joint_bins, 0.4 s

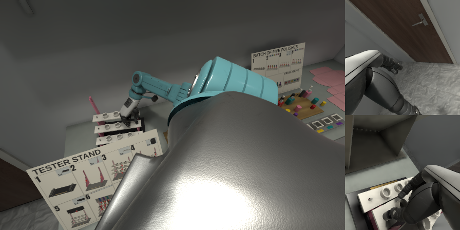R joints 16 42 1 57 78 -78 -90, 395 -469 124, 0 0 -100, 51 86 0, 13, tips 15 27 124, 15 67 126, 6 44 74. L joints 75 43 -36 119 61 -115 51, 442 236 552, 0 0 -100, -100 0 0, 96, tips 15 12 123, 21 -106 124, 4 -106 125. Torso joints 496. Base. Head -71 50. Camera 46 -73 749, 21 -61 -76, -95 -32 0

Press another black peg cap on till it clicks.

131 126 127 120 127 129 122 38 128 128 128 128 128 128 128 128 128 129 127 127 127 128 128 128 255 128 128 128 128 128 128 128 128 128 128 128 128 128 128 128
